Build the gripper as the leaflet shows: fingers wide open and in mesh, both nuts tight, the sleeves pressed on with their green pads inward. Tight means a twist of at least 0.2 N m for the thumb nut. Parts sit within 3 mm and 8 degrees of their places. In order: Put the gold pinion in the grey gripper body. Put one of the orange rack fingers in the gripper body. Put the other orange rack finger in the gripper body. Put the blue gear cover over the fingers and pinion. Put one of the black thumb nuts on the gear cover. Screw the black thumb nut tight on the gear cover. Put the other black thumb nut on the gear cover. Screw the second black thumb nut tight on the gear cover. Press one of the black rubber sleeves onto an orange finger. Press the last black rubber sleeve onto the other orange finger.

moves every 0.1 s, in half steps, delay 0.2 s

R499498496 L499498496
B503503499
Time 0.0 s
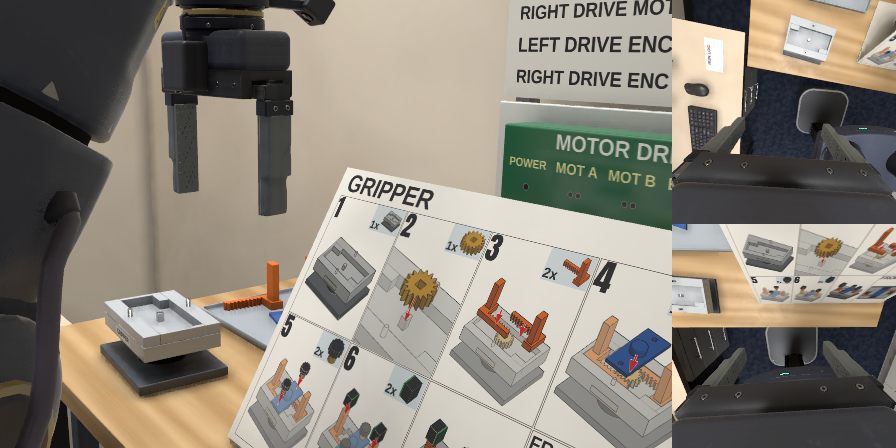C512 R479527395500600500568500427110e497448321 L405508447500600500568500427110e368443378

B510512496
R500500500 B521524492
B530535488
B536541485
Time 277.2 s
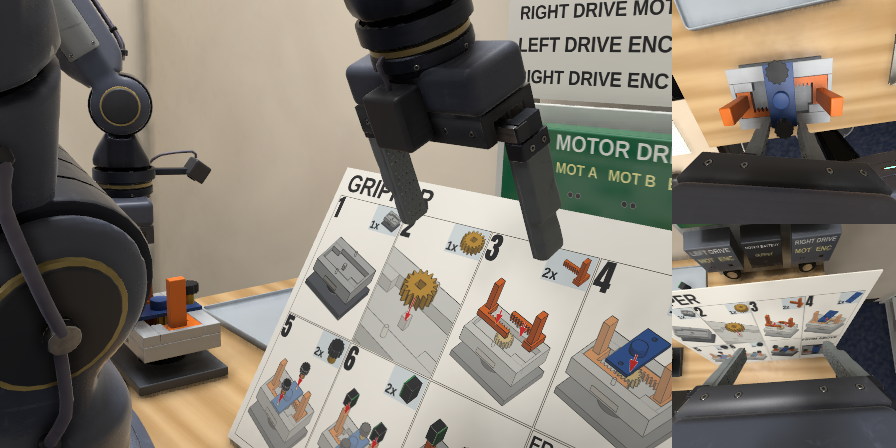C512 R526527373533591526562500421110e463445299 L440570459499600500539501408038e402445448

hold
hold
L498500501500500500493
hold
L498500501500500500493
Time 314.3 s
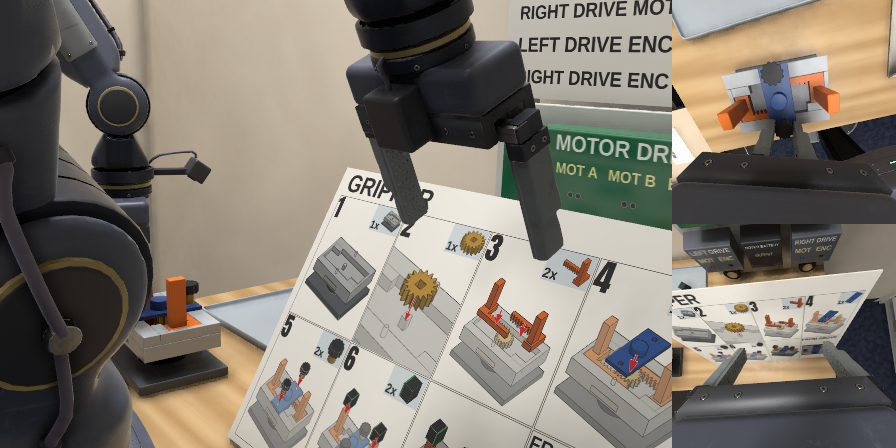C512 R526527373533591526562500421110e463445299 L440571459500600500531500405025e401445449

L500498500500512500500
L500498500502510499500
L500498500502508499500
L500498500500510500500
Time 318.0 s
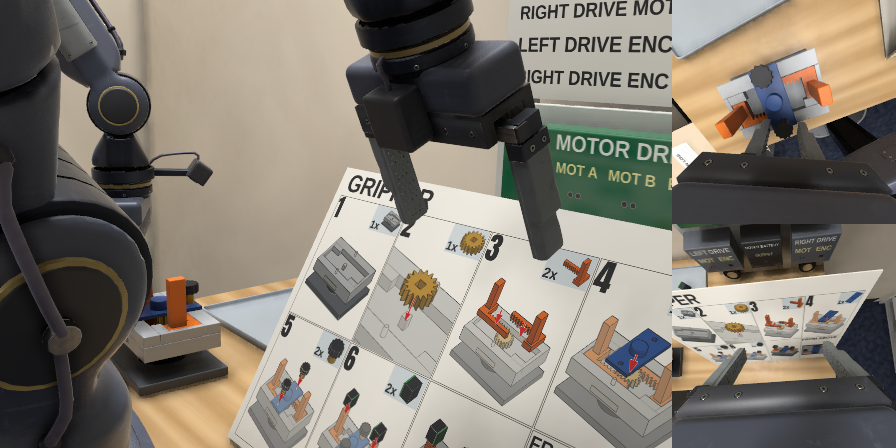C512 R526527373533591526562500421110e463445299 L440570459500600500516500401038e401445449

L499500498500500500470
hold
L499500498
hold
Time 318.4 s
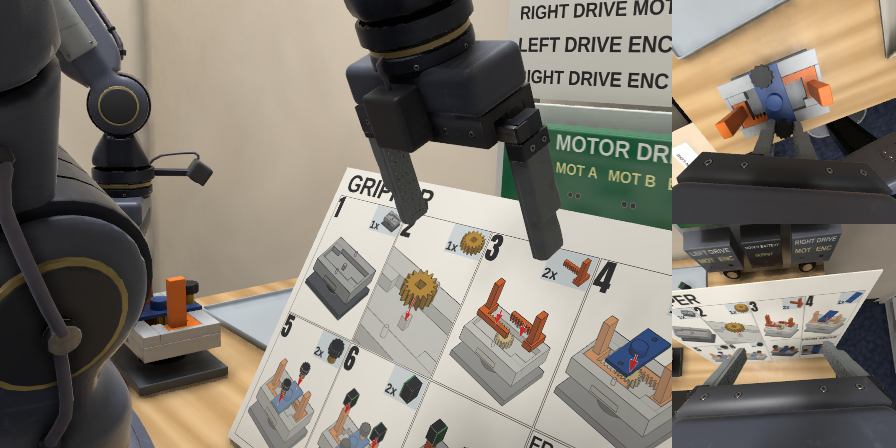C512 R526527373533591526562500421110e463445299 L440570459500600500516500401025e401445449

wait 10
L499500498500504500500
L499500498500508500500
L499500498500512500500
L501500497500512500500
hold
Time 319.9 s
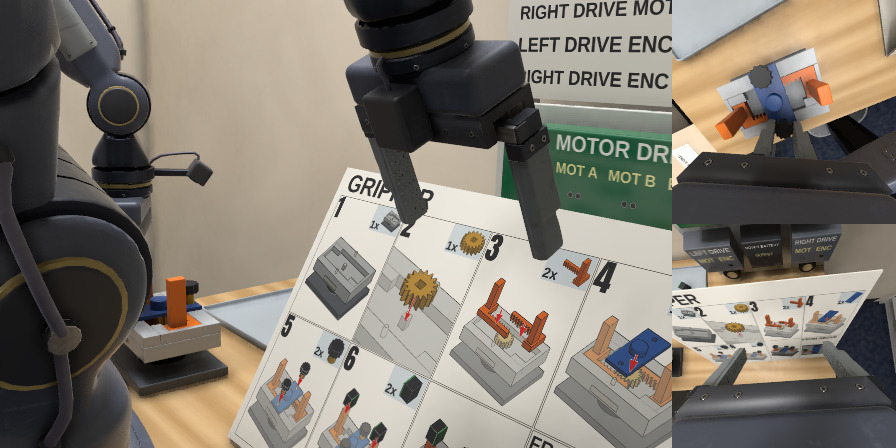C512 R526527373533591526562500421110e463445299 L440570459500600500513500401024e401445449

L501500497500506500500
L499500498499506498500
L499500498499506498500
L499500498500506500500
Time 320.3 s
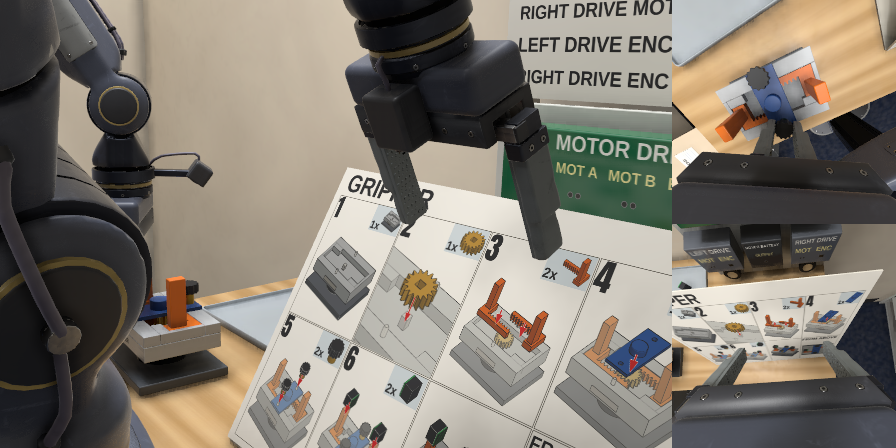C512 R525527373533591526562500421110e463445299 L440570459499600500509500400024e401445449

hold
L499500498500504500500
L499500498500506500500
hold
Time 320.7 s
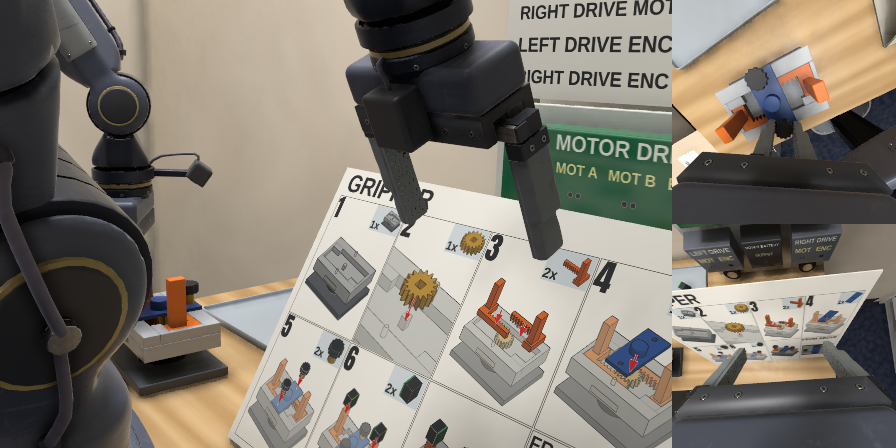C512 R525527373533591526562500421110e463445299 L440570459500600500506500400024e400445449

L499500498500506500500
hold
L499500498500506500500
L501500497500508500500
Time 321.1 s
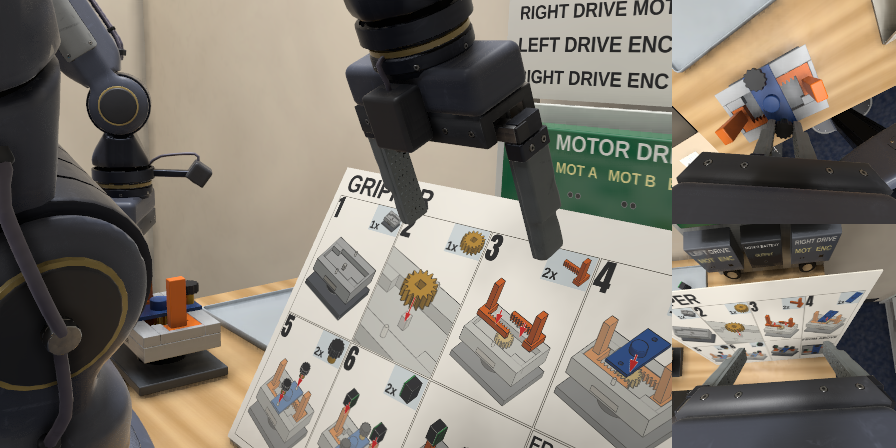C512 R526527373533591526562500421110e463445299 L440570459500600500503500400024e400445449

L501500497500510500500
L501500497500510500500
L501500497499512498500
hold
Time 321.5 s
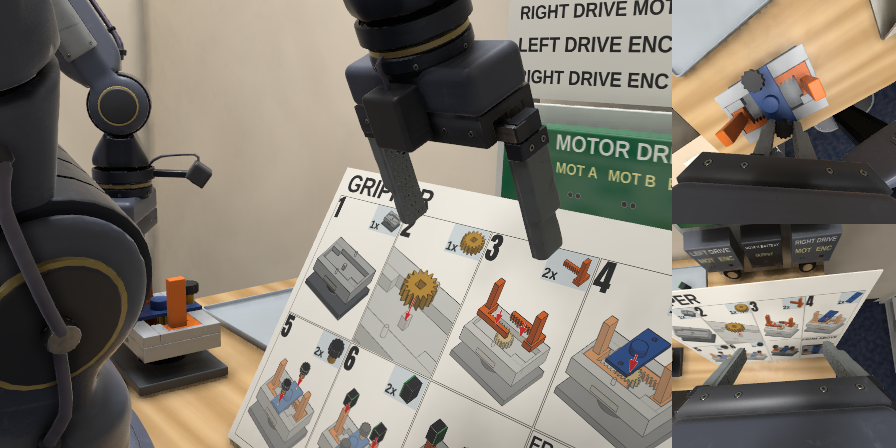C512 R525527373533591526562500421110e463445299 L440570459500600500499500400024e400445449

L501500497500508500500
L501500497500506500500
hold
L501500497499504498500
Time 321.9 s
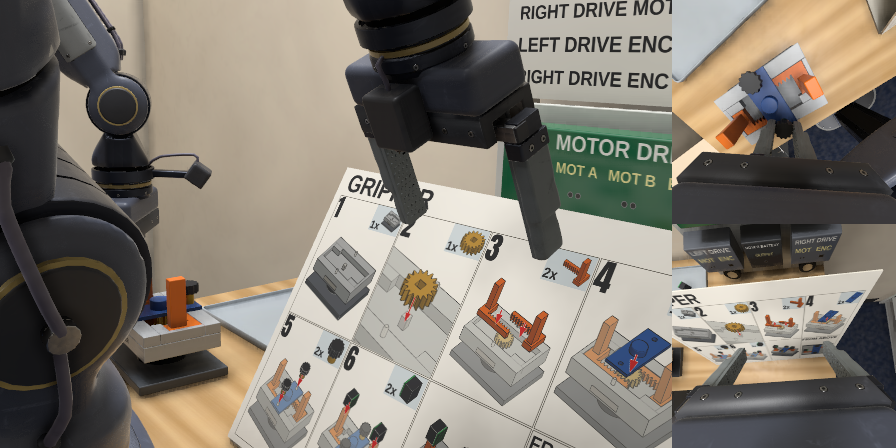C512 R525527373533591526562500421110e463445299 L440570459500600500494500400024e400445450

L501500497499506498500
L499500498500508500500
L499500498500510500500
L499500498500510500500
